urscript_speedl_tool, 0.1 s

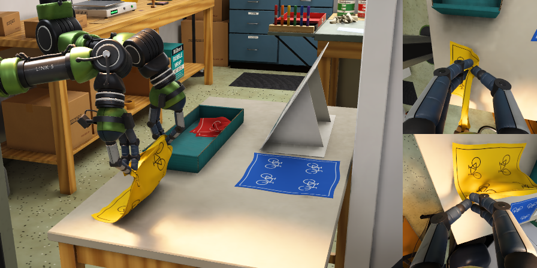R -169 476 1134, 18 96 20, 29 -25 92, 0, tips 0 -4 146, 12 7 148, -12 8 147. L -99 481 1327, -11 98 14, 94 15 -32, 0, tips 0 9 147, 12 -2 148, -12 -3 148. Base. Camera 621, 0 34 94, 100 1 0

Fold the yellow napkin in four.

speedl(in_tool([-0.065, -0.017, 0.064, -0.01, 0.16, 0.05]), a=5) # right
rq_move(254) # right
set_thumb([0.000, 0.000, 0.000]) # right
set_index([0.000, 0.000, 0.000]) # right
set_middle([0.000, 0.000, 0.000]) # right
speedl(in_tool([-0.006, 0.078, 0.051, 0.10, -0.02, 0.01]), a=5) # left
rq_move(255) # left
set_thumb([0.000, 0.000, 0.000]) # left
set_index([0.000, 0.000, 0.000]) # left
set_middle([0.000, 0.000, 0.000]) # left
set_base([0.000, 0.000, 0.00])
